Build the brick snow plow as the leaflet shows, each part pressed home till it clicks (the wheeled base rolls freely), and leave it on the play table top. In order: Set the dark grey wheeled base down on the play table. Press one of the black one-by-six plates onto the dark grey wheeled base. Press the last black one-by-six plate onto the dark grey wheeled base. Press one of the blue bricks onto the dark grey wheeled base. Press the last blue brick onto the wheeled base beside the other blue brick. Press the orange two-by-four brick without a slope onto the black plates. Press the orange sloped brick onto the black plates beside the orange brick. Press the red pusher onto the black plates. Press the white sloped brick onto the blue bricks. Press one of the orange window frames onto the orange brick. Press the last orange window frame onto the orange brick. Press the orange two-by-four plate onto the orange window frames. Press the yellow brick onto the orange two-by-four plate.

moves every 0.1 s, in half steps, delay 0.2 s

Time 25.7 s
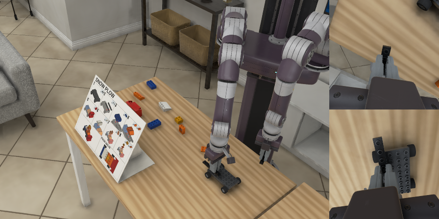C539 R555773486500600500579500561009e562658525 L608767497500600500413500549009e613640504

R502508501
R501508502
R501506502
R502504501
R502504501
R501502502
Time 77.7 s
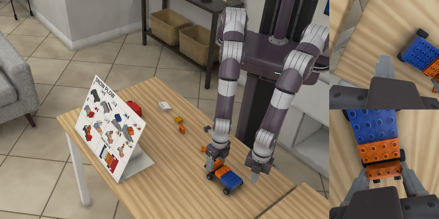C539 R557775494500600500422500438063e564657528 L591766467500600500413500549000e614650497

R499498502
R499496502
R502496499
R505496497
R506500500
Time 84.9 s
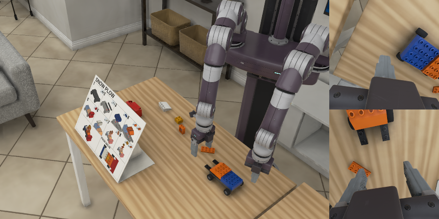C539 R537766513501600499422500438052e545643538 L591766467500600500413500549000e614650497

R408498597
R403498600
R401498600501502502500
R403498600
R403496600
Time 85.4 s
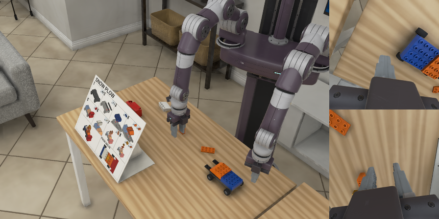C539 R512765538501600499421500438036e525641555 L591766468500600500413500549000e614650497

R401496600
R401496600
R405498599
R405498599502502501500
R408500597
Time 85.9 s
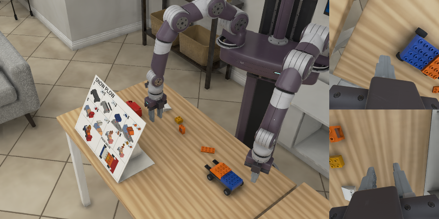C539 R487765564501600499421500439036e510643577 L591766468500600499413500549000e614650497

R411504594
R419510584
R436516568
R458522549
R478518529
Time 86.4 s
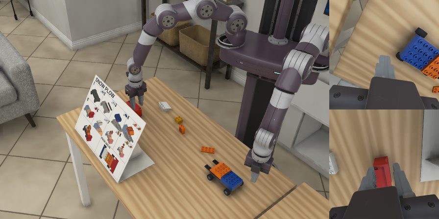C539 R464767587502600499420501440036e502653594 L591766468500600499413500549000e614650497

R492508512
hold
R502498501
hold
R501504502499502502500
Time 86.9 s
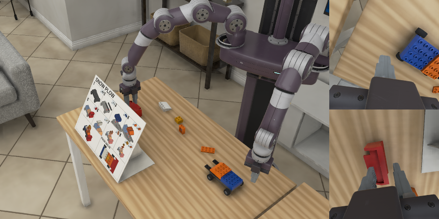C539 R460770592501600500420501440036e501657596 L591766468500600499413500549000e614650497

R500516506
R502522507499502502500
R501522504
R502514501
hold
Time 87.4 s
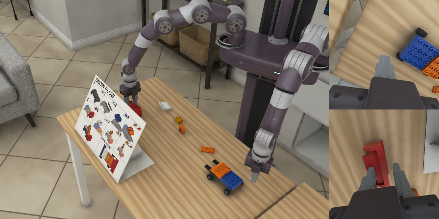C539 R460774593500600500419500441036e501661597 L591766468500600499413500549000e614650497

hold
hold
hold
R502498501500500500472
hold
hold
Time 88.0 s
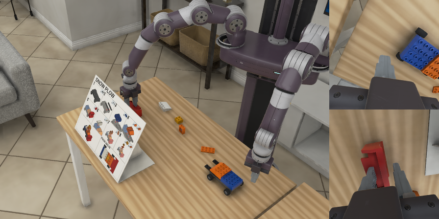C539 R460775593500600500419500441036e501662597 L591766468500600499413500549000e614650497

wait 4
R504496501
hold
R504496501
hold
hold
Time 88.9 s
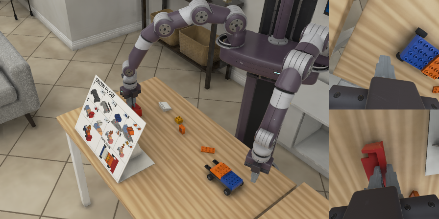C539 R460775593500600500419500441011e501661597 L591766468500600499413500549000e614650497

R508476494500504500500 L480498507500512500500
R514450485500508500500 L455498513501528498500
R525418478500514500500 L437502518501542498500
R534396472500520500500 L431504519502548501500
R546380469501524498500 L441510517501540502500
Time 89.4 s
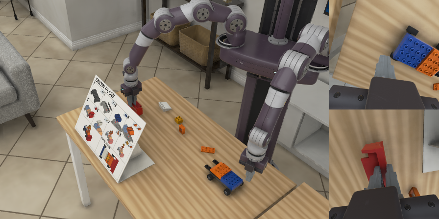C539 R462766590499600500416499445011e502651595 L583767470501600500423501563000e610652500

R554380469499530498500 L461512512499526502500
R555396465499548498500 L481508507
R554420463499566496500
R543448464499576496500
R539470463499580498500
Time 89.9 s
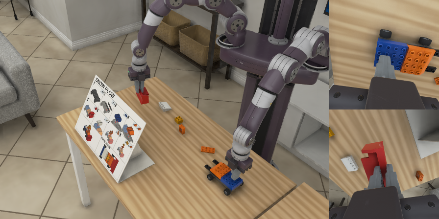C539 R474739581498600500402498479011e513624589 L573769473500600500438500578000e605657503

R551482449499578498500
R570478432500572500500
R585460423500554500500
R591446423498536499500
R592446419499524498500
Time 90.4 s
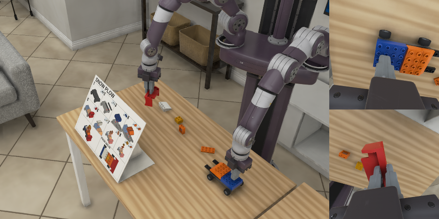C539 R486734568499600501408498539011e519617582 L573769473500600500437500578000e605657503

R589460414499518498500
R586484403499514498500
R583510398499512498500
R578534395499508498500
R576548396496504499500
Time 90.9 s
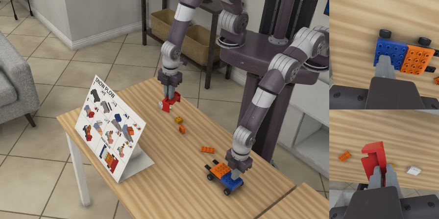C539 R509725545499600501417498556011e536607570 L574769473500600500437500578000e605657503

R587556407496502499500
R600556421
R601564432498510499500
R594574436498520499500
R581588439499526498500
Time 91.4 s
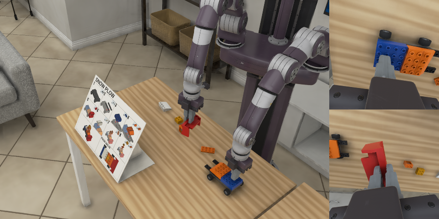C539 R533740520499600501421498562011e548620547 L574769472500600500437500578000e605657503

R568596440497528497500
R552594446496524499500
R537586454496516501500
R524568465496510499500
R515548475
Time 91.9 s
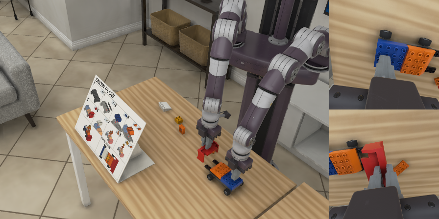C539 R548762506499600501435499576011e556639535 L574769472500600500437500578000e605657503

R508522488
R503506497
hold
hold
hold
hold
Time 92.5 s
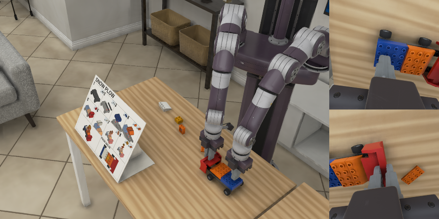C539 R550770502500600500438500578011e559650532 L574769472500600500437500578000e605657503

R499500502
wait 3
R501500502 L502508501
R503502503 L500518500
R503506503 L500520500
R504510501 L501514502
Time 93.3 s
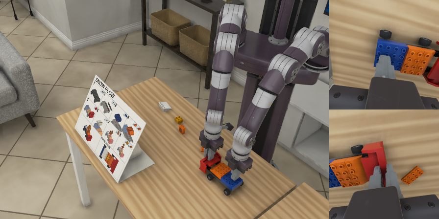C539 R550771502500600500438500578011e559651531 L574770472500600500437500578000e605659503

R502510501 L503508503
R502508501499500502500 L503506503
R501504498
R501504496
hold
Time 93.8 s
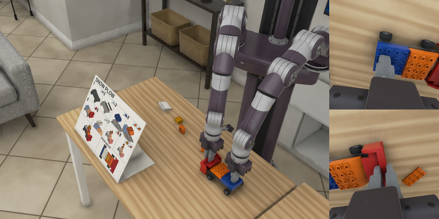C539 R551773502499600500438500578011e559653531 L573772472500600500437500578000e605661503

R498500499
R496500499
hold
hold
hold
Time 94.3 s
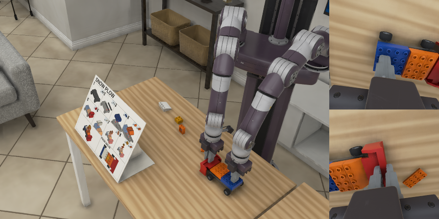C539 R551774501500600500438500578011e559654531 L573772472500600500437500578000e605661503

R498504499
R500504500
R500502500
R500498500500500500530 L503508505
hold
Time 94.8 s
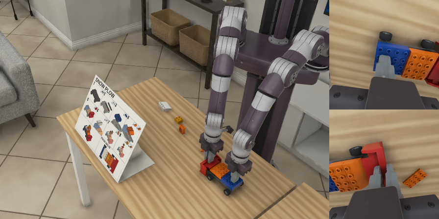C539 R551774501500600500438500578011e559654531 L573772472500600500437500578000e605661503

R501494498
hold
hold
hold
R499500502
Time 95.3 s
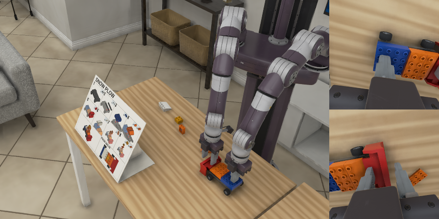C539 R551774501500600500438500578041e559654531 L573772472500600500437500578000e605661503

R501506504
R501510504502500501500
R501512504
R503514505
hold
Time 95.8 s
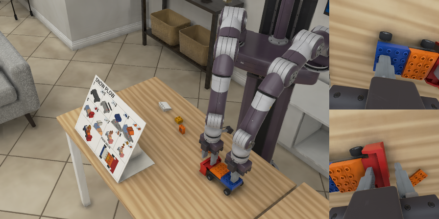C539 R551774501500600500438500578041e559655531 L573772472500600500437500578000e605661503

hold
R501502504
R501496502
hold
hold
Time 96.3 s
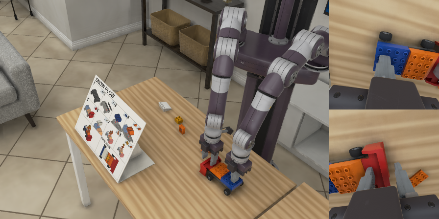C539 R551775501500600500438500578042e559655531 L573772472500600500437500578000e605661503

hold
R495480509 L510486509
R489464524498502499500 L524466517
R474466559 L552458537
R459480597500504500500 L583464562
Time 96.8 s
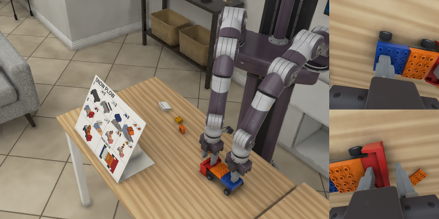C539 R550773502500600501438499578041e558651532 L575771473500600500437500578000e605656503

R450490617500506500500 L601472577
R446496622500508500540 L607480581
R444500624501508502540 L600492575
R442502623501508502540 L587502563
R444504624502508501518 L563512544
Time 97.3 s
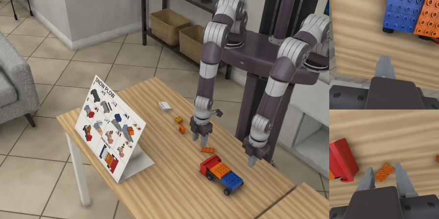C539 R538769528500600499442501581055e544643543 L597764489499600499437500578000e613639505

R444504622502508501500 L538518527
R440502623502510501500 L517514513
R438500622502510501500 L507504506
R438500624501508502500
R440500625501508502500
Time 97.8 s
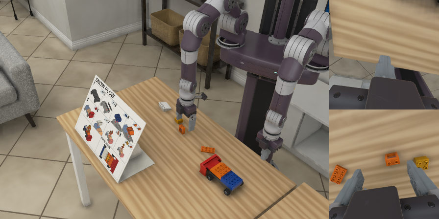C539 R524770560500600499448501585088e528643568 L609767497500600500437500578000e615640505

R439502627504508501500
R440504625504506501500
R445508614504506501500
R451512597
R465518569
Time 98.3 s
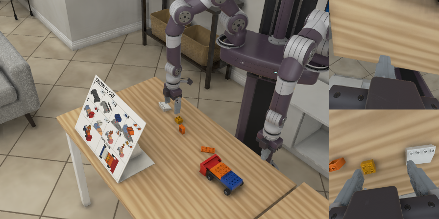C539 R510771592500600499453501588088e516644597 L608766497500600500437500578000e615640505

R476520543
R487514519
hold
R499498502
hold
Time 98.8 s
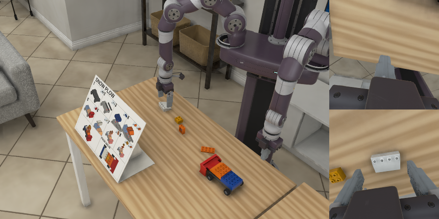C539 R503775605500600500454500589088e512649605 L608766497500600500437500578000e615640505

hold
hold
L504500501
L504500499
hold
hold
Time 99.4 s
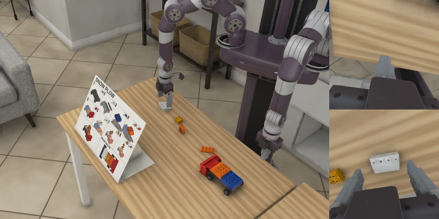C539 R503775605500600500454500589088e513649605 L609767497500600500437500578000e615640505

hold
R505512505499502502500
R508526508499504502500
R508536508498504499500
R505540505
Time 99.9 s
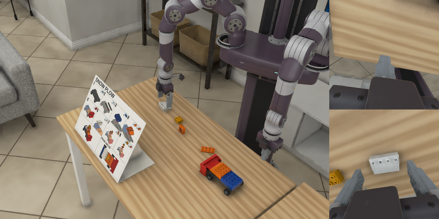C539 R504778606499600500456500590088e514652606 L609767497500600500437500578000e616640505

R501534502
R502522501
hold
hold
R502498501
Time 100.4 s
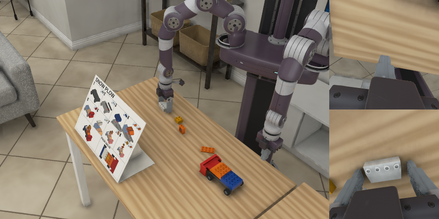C539 R504786607500600499456501590088e512659607 L609767497500600500437500578000e616640505

R502498501502500501463
hold
hold
R502498501
hold
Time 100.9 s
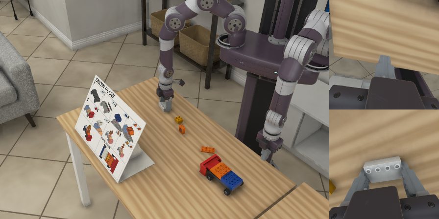C539 R504786606500600500456500590063e513659606 L609767497500600500437500578000e616640505

hold
R503478495498504499500
R510456484498508499500
R525446455500512500500
R544448427500520500500
R557458404500526500500
R563472395498530499500
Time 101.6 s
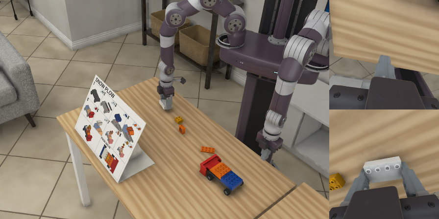C539 R507777600500600500463500593063e518650598 L609767497500600500437500578000e616640505

R565484389498534499500
R563490389498536499500
R563494389498536499500
R567494390498538499500
R568492388500540500500
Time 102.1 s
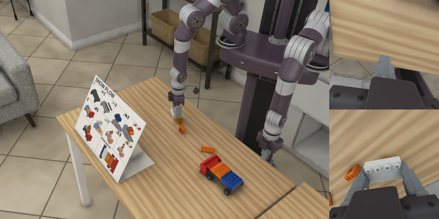C539 R521771572500600500491500600063e533645575 L609767497500600500437500578000e616640505

R563488382500542500500
R559488381500542500500e569494421
R557488381498542499500e577500444
R559486381498540499500
R559486379500540500500
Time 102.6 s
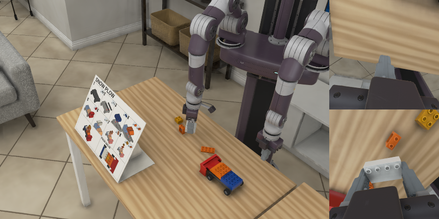C539 R537770543499600500528500596063e544643548 L609767497500600500437500578000e616640505

R561486380502540501500
R561488382500538500500
R562488386498536499500
R562490386496534499500
R563490389498532499500
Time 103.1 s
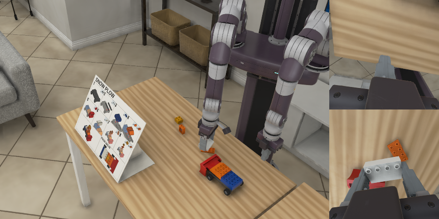C539 R552767512499600501559500580063e560644534 L609767497500600500437500578000e616640505

R561492390498528499500
R554498401498522499500
R545506417498514499500
R533516440
R521520462496502499500
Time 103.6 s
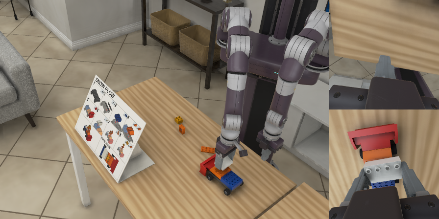C539 R567766484499600501577500564063e572656527 L609767497500600500437500578000e616640505

R511514482e506550516
hold
hold
hold
hold
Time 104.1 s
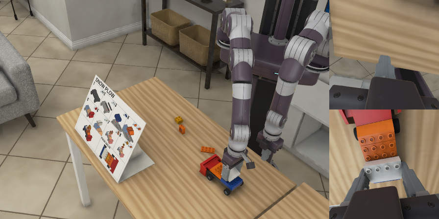C539 R570769477500600499578501562063e573664528 L609767497500600500437500578000e616640505

hold
R503502497
R504506493502500501500
R503508495
R502506499
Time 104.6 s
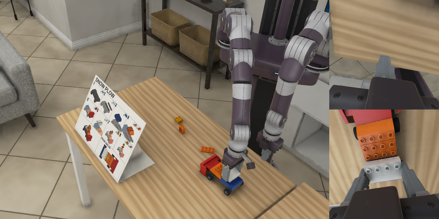C539 R571770476500600500578500562063e574666528 L609767497500600500437500578000e616640505

R499504502
R499504502
R497502503
R496502501
hold
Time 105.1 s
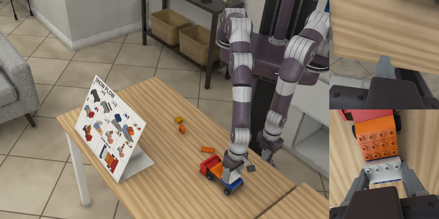C539 R571772476499600501578500562063e574669528 L609767497500600500437500578000e616640505

R496502499
hold
hold
hold
hold
